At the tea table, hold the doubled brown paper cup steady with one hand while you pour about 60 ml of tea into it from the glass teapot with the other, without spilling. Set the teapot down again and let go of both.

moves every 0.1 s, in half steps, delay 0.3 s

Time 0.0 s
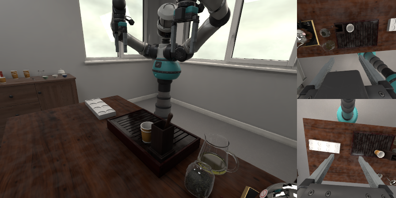C520 R462504461500600500564500423080e450475520 L534502395500600500436500577080e584462436

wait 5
R500508500e500508500 L500508500e500506500
R500518500e500518500 L500518500e500518500
R500530500e500530500 L500528500e500530500
R500538500e500538500 L500538500e500538500
R500548500e498546501 L500548500e502544499
R500550500e496546501 L500550500e502546499
R500548500e498544501 L500548500e502544499
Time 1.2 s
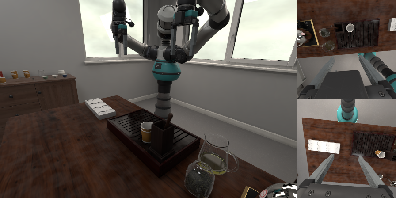C520 R462507461500600500564500423080e449478520 L534505395500600500436500577080e584466436

R500542500e500542500 L500542500e500542500
R500540500e500542500 L500540500e500542500
R500540500e500540500 L500540500e500540500
R500538500e500538500 L500540500e500538500
R500538500e500538500 L500540500e500538500
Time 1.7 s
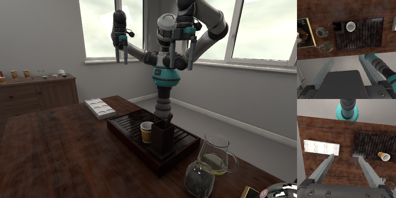C520 R462522461500600500564500423080e449491520 L534519395500600500436500577080e585478436

R500536500e500538500 L500536500e500538500
R500538500e500538500 L500538500e500538500
R500538500e500538500 L500538500e500538500
R500538500e500538500 L500538500e500538500
R500536500e502538501 L500536500e498538499
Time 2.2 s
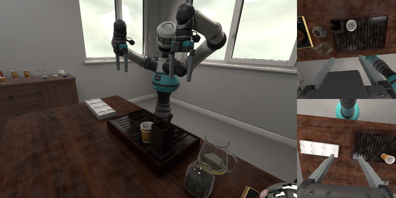C520 R462532461500600500564500423080e449502520 L534530395500600500436500577080e585489436

R500536500e502538501 L500536500e498538499
R500540500e500540500 L500538500e500540500
R500538500e500538500 L500538500e500538500
R500530500e502534499 L500532500e498534501
R500518500e504522499 L500518500e495524503
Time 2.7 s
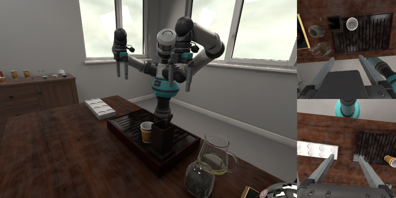C520 R462543461500600500564500423080e449512520 L534541395500600500436500577080e585499436

hold
hold
hold
hold
L500502500
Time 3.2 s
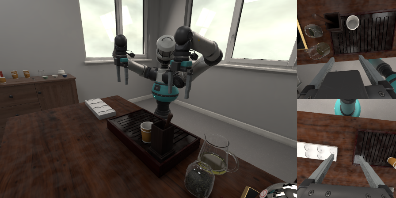C520 R462549461500600500564500423080e450520520 L534547395500600500436500577080e584507436

hold
L499500496499502502500
L499498487497506510500
L498494477495510517500e517524492
L499490465493514525500
L504488453489516532500e529544485
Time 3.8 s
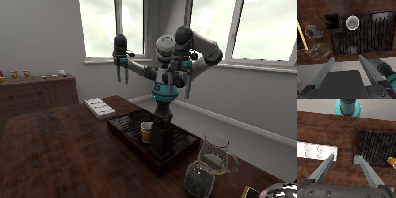C520 R462549461500600500564500423080e450519520 L534547395499600500436500577080e584507436

L514486442486516538500
L524486432482516543500e539564486
L539488425477514546500
L557498420474510545500e541582492
L572508418472506542500
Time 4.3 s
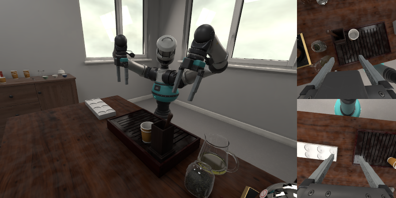C520 R462549461500600500564500423080e450520520 L536544382469595492450491586080e591516433

L588524420473500540500
L600538427471494538500
L606556437475488533500e527596509
L605572447479486525500
L603582461482484520500
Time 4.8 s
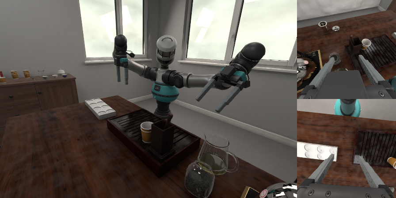C520 R462549461500600500564500423080e450520520 L555546361433570475459494591080e602538432

L588582474485484517500
L573578482489486511500
L556566490492488508500
L538548496495490505500
L521530499
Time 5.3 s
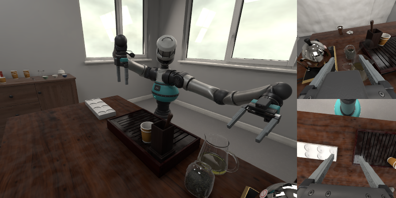C520 R462549460500600500564500423080e450520520 L580564350425549456449499586080e606561435

L508512500
hold
hold
hold
hold
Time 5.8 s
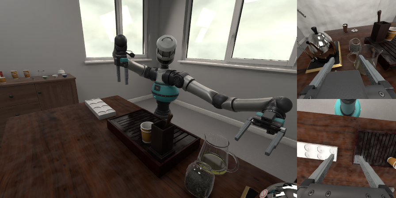C520 R462549461500600500564500423080e450520520 L589576348426544449443500582080e606569438

R503502497499502498500 L495506497500500500460
R506504493499504496500e502496501 L491514495500500500460
R511508489498510491500e501492502 L486522492500500500460
R517512484495514486500e501494504 L482526491500500500460
R521518477494518482500e499500504 L480530490500500500468
R527522470493522480500 L480532489
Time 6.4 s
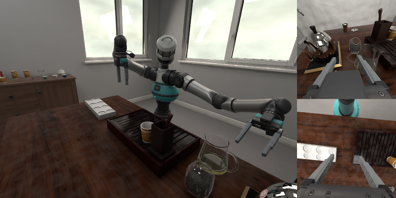C520 R463550460502600499562498422080e450519520 L588578348426544449443500582065e606569438

R532522465494526478500 L477534484
R534524466494526476500 L474536483
R532522465492526475500 L472530482
R530522465492526477500 L469524484
R529520462492526477500 L472518482
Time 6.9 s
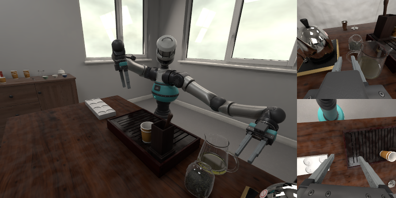C520 R470555452520598492543484411080e449521519 L582587344426544449443500582029e604573437

R529520460492526475500 L477514484500498500500
R529518462492526475500 L485510488
R529516462492526475500 L488508493500500500471
R529518462492524475500 L493504496
R529520462492526477500
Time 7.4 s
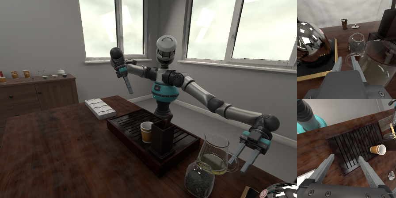C520 R479561441538590478515470406080e447529518 L574592340426544449443500582029e600574435

R524518463492526477500
R522516463492524475500
R521516460492526475500
R520514462492526477500
R518512463492526477500 L500494500e506490502
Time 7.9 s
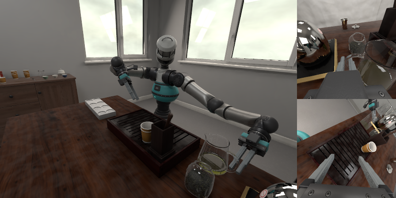C520 R486566432548579462487464408080e444538518 L573593339426544449443500582011e599574434

R516514463492526475500 L500486500
R517516461494526476500 L500472500
R517516461494526478500 L500460500
R517514461492526477500 L502458501
R516516463492526475500 L501460502
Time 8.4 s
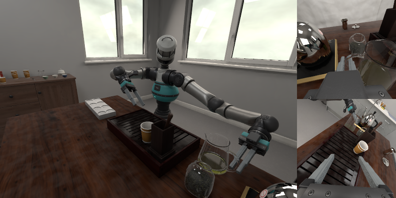C520 R491570420553562443454465419080e443547518 L573592339427544448443501582011e599573434

R514518462492526475500 L499472504
R510516463492526477500e506514493 L499482504503500503500
R510516463492526477500
R512514464492524477500
R514514471493520480500e524580488
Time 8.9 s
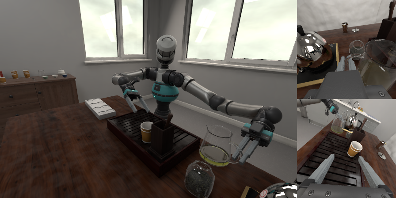C520 R495575409549546426428473436080e444555517 L573583339426544449443501582011e601570434

R507510475494518482500e544630491
R496512476494522482500e562632492
R495510472493524481500e579614492
R498512470493524480500e590598489
R498514475494522482500e581572491
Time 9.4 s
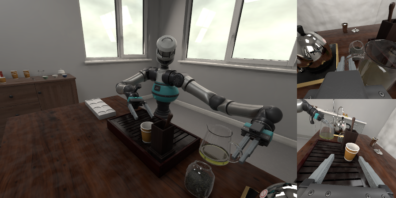C520 R498578402542533416414484451080e450571514 L573583339426544449443500582011e601570434

R501512482495518486500e566550493
R502506486496512491500e549530494
R503504490499506496500
R500502500500500500500
hold
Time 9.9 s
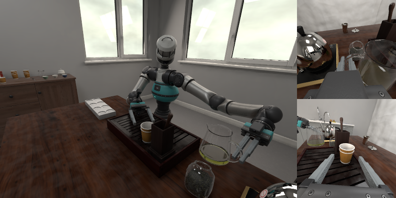C520 R498581394528522407404498471080e470594512 L573582339426544449443500582011e601569434

L500498500
hold
hold
R500500500
R504500501500498500500
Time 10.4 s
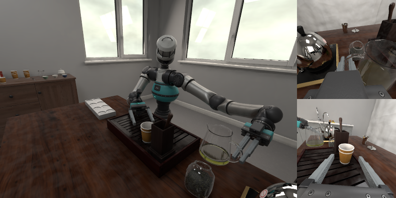C520 R498581394528521406404498471080e472594512 L573582339426544449443500582011e601569433

R510498501499492502500
R516498502499486502500e474478497
R515498504501484502500e461466498
R511498507502482501500e457460499
R503498505502484501500e457456499
